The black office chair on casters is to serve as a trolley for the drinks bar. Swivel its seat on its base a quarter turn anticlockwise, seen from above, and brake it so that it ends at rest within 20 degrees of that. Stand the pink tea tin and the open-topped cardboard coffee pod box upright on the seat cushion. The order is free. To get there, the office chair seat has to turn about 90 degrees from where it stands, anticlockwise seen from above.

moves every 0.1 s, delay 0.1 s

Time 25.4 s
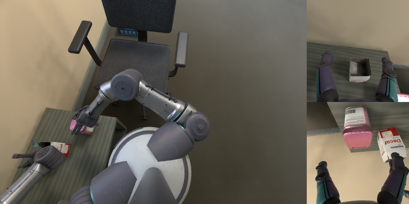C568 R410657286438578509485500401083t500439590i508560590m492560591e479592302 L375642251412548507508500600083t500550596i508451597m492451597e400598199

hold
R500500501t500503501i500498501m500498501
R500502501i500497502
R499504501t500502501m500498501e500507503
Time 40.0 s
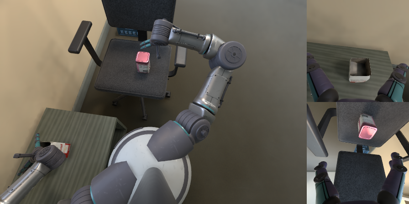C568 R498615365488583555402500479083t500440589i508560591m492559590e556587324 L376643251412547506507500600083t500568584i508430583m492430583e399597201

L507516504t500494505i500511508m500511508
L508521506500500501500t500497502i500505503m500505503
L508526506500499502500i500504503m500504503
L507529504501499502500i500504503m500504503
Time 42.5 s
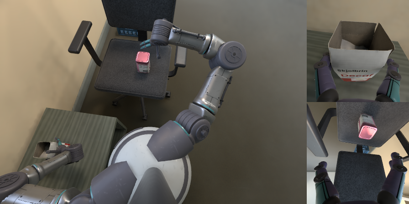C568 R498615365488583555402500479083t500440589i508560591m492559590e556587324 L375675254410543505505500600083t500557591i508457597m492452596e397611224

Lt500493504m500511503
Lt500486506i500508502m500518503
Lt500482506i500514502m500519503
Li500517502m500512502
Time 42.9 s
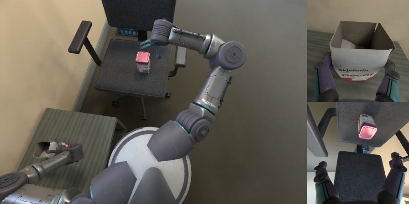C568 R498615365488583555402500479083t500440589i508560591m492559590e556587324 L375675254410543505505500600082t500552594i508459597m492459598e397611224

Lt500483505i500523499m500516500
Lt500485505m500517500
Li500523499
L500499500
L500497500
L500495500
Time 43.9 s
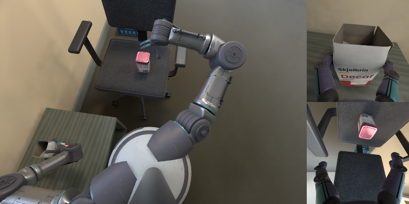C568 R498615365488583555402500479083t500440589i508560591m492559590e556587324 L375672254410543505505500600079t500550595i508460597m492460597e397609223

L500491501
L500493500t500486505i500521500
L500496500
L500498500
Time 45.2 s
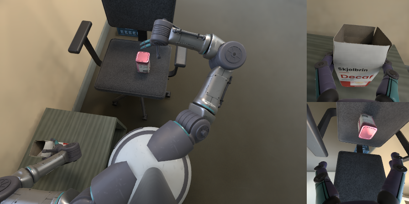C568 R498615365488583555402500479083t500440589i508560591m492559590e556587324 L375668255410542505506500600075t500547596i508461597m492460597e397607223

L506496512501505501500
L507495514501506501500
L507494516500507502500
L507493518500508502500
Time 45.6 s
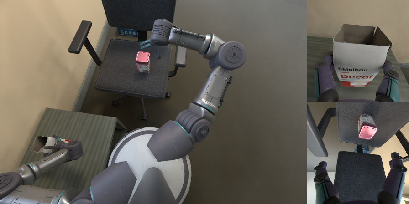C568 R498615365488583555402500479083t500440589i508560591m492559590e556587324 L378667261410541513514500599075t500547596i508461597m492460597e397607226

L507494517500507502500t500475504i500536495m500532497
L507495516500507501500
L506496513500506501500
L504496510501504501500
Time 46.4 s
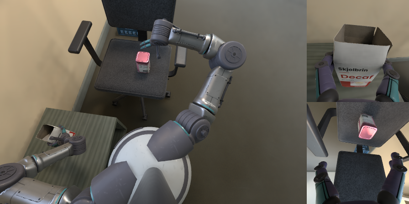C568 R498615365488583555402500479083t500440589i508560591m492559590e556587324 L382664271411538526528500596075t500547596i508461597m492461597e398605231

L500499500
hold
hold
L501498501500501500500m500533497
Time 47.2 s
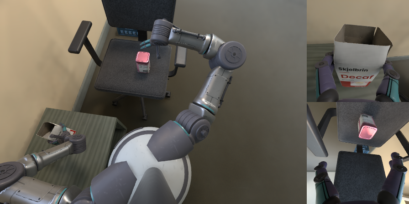C568 R498615365488583555402500479083t500440589i508560591m492559590e556587324 L382662274412538529532500595075t500548596i508461597m492461597e398605232

L508489520500508501500
L510488524500509500500
L512488526500510500500
L514488526501511501500
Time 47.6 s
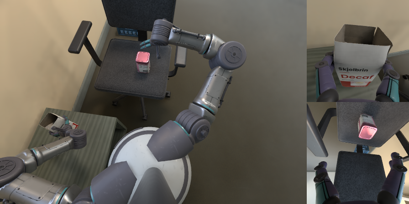C568 R498615365488583555402500479083t500440589i508560591m492559590e556587324 L387657285417537542545500589075t500548596i508461597m492461597e400601236

L515488526501511501500
L514489525500511500500
L514491524500510500500
L514492524500510500500
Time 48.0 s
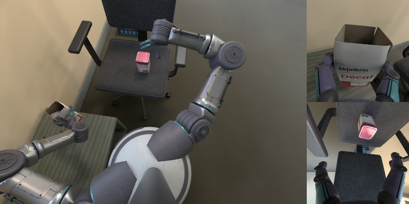C568 R498615365488583555402500479083t500440589i508560591m492559590e556587324 L392653295424537553557500582075t500548596i508461597m492461597e401598240

L515493524500511500500
L516494523501511501500
L516495523501511501500
L516496524501511500500
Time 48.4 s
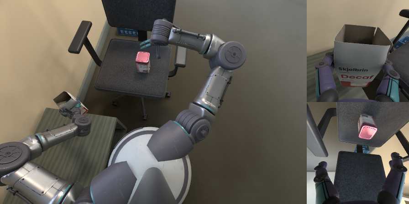C568 R498615365488583555402500479083t500440589i508560591m492559590e556587324 L399651305433536565570500572075t500548596i508461597m492461598e404597244

L517496525501511500500
L518497524501511501500
L519497523501512501500
L520496523501512500500
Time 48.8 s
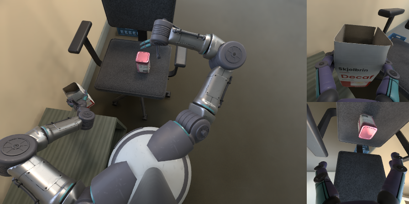C568 R498615365488583555402500479083t500440589i508560591m492559590e556587324 L407649318447534577582500557075t500548596i508461597m492461598e408596251

L520495523500511500500
L520496522500511501500
L520497521501511501500
L520498522501511500500
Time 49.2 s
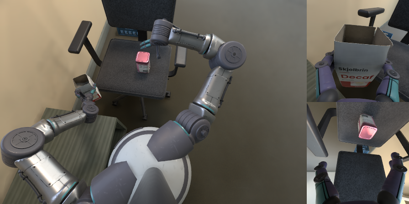C568 R498615365488583555402500479083t500440589i508560591m492559590e556587324 L415648327458534584590500544075t500548596i508461597m492461598e411596255

L520499523501512500500
L520499523501512500500
L521499523501511500500
L523500524501511500500
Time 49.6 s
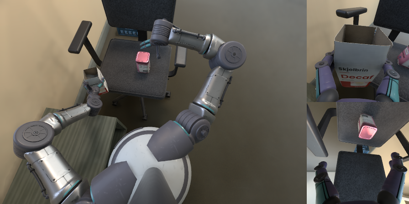C568 R498615365488583555402500479083t500440589i508560591m492559590e556587324 L425648338475533591597500526075t500548596i508461597m492461598e416599261

L523500525502511500500
L524500525502511499500
L524500525501511499500
L523502523501511499500i500536495m500531497
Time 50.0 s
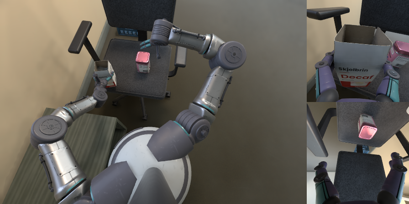C568 R498615365488583555402500479083t500440589i508560591m492559590e556587324 L436648350491531595600499510075t500548596i508461597m492461598e422603267

L521503521502511499500
L518504519502511500500
L516505516501510500500
L512509511501507500500
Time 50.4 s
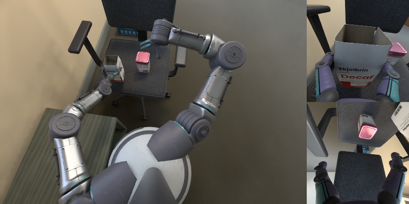C568 R498615365488583555402500479083t500440589i508560591m492559590e556587324 L443650358505529595600498495075t500548596i508462598m492461598e427610269

L509513508
L506515506
R501499500 L504516504
L502513501
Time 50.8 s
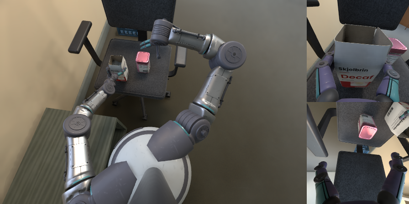C568 R498615365488583555402500479083t500440589i508560591m492559590e556587324 L447656361509529595600498491075t500548596i508462598m492461598e432618271

L501507500
L500503500
hold
L500499500
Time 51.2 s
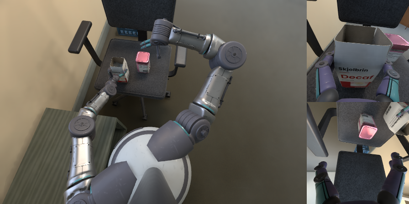C568 R498615365488583555402500479083t500440589i508560591m492559590e556587324 L447659361509529595600498491075t500548596i508462598m492461598e435623271

hold
hold
L500501500
L500502500
L500503500
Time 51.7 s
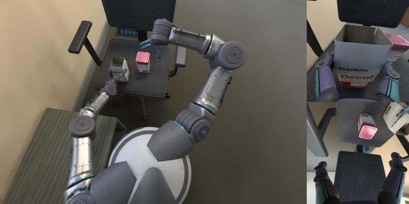C568 R498615365488583555402500479083t500440589i508560591m492559590e556587324 L447659362509529595600498491075t500548596i508462598m492461598e435623271

L500503500
hold
L500501499500501500500
hold
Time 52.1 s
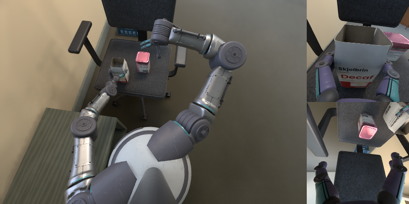C568 R498615365488583555402500479083t500440589i508560591m492559590e556587324 L447660362509529595600498491075t500548596i508462598m492461598e436625271

hold
L500499500
hold
Lt500480504i500528498m500524500
L500500500t500494502i500509501m500508501
Lt500501500i500499500m500499500
L501500500
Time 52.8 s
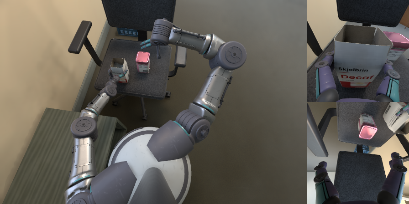C568 R498615365488583555402500479083t500440589i508560591m492559590e556587324 L447661362510529595599498490077t500549595i508461598m492461598e436625271

Lt500499501
L500500500t500499501i500501500m500501500
Lt500500501i500499501m500499501
Lt500503499i500492500m500492500
Lt500506497i500487497m500487497
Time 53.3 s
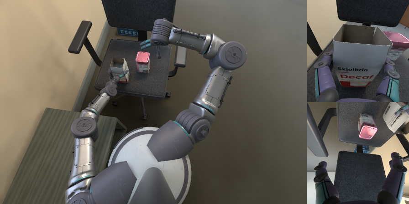C568 R498615365488583555402500479083t500440589i508560591m492559590e556587324 L447661362510529595599498490083t500554594i508456597m492456597e436626271

Lt500509494i500484492m500484492
Lt500511491i500484489m500488492
Lt500505495i500492494m500493495
Lt500500499i500498498m500498498
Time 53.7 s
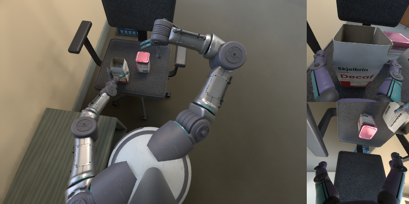C568 R498615365488583555402500479083t500440589i508560591m492559590e556587324 L447661362510529595599498490083t500563587i508438589m492440591e436626271

L500499498t500498502i500502501
L500498494t500498502
L499497490
L498495485
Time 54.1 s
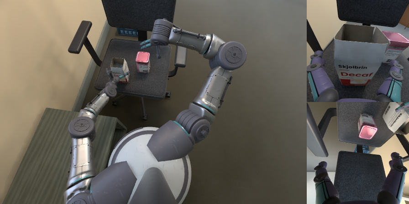C568 R498615365488583555402500479083t500440589i508560591m492559590e556587324 L447660359510529595599498490083t500562588i508439589m492439590e432623270

L497494479
L497492474
L496490472499499500500
L495489471499497500500
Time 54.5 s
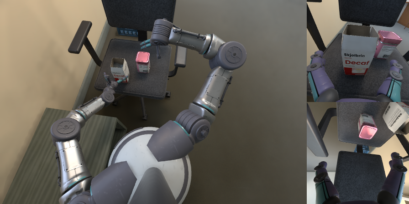C568 R498615365488583555402500479083t500440589i508560591m492559590e556587324 L446657349509529595600498491083t500562588i508439589m492439590e422615266

L494488471499496500500
L494487472499496500500
L493485473498496501500
L492483472498496501500
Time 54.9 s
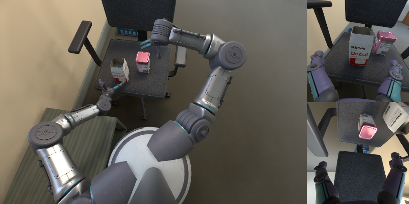C568 R498615365488583555402500479083t500440589i508560591m492559590e556587324 L443651336503531595600499497083t500562588i508439589m492439590e414605260

L492481472499496501500
L492480474499496501500e487480482
L492480476498496500500e489482482
L493482479498496500500
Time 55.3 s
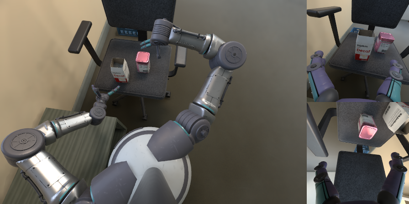C568 R498615365488583555402500479083t500440589i508560591m492559590e556587324 L440644326498533594600500503083t500562588i508439589m492439590e410598254

L494485483499497501500
L494488486499497501500
L495492491
L497495495500499500500
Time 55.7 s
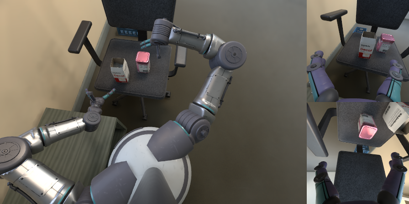C568 R498615365488583555402500479083t500440589i508560591m492559590e556587324 L437638319493535594600500508083t500562588i508439589m492439590e407591247

hold
hold
hold
hold
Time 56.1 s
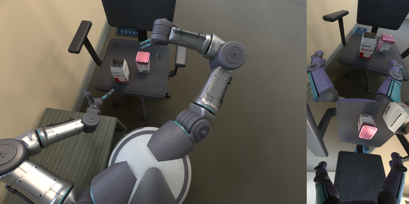C568 R498615365488583555402500479083t500440589i508560591m492559590e556587324 L437637318492534594600500508083t500562588i508439589m492439590e407591247

hold
hold
hold
hold
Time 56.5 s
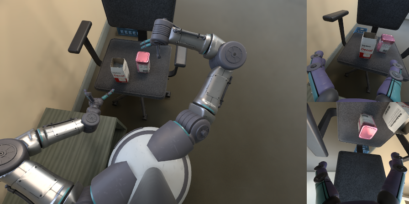C568 R498615365488583555402500479083t500440589i508560591m492559590e556587324 L437637318492534594600500508083t500562588i508439589m492439590e407591247

hold
hold
hold
hold
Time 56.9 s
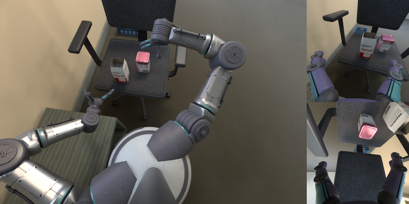C568 R498615365488583555402500479083t500440589i508560591m492559590e556587324 L437637318492534594600500508083t500562588i508439589m492439590e407591247

done
